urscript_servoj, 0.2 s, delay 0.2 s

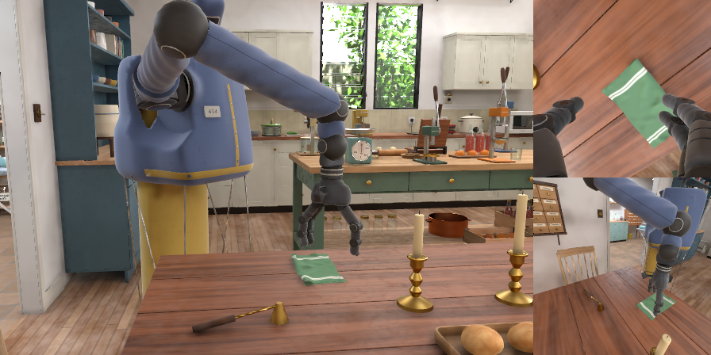R joints 104 34 -120 109 -66 5 -19, 711 -161 102, -1 0 -100, -100 -3 1, 122, tips 0 -73 176, 15 72 178, -15 72 178. Torso joints 682. Camera 1308 -1168 464, -62 77 -16, 78 63 0
servoj([1.8127, 0.5882, -2.0884, 1.8951, -1.1479, 0.0809, -0.3344])
rq_move(51)
set_thumb([0.000, -0.073, 0.176])
set_index([0.015, 0.072, 0.178])
set_middle([-0.015, 0.072, 0.178])
set_torso([0.682])

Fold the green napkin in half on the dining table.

servoj([1.8982, 0.6346, -2.0476, 1.9271, -1.2241, 0.1628, -0.3490])
set_thumb([0.000, -0.073, 0.177])
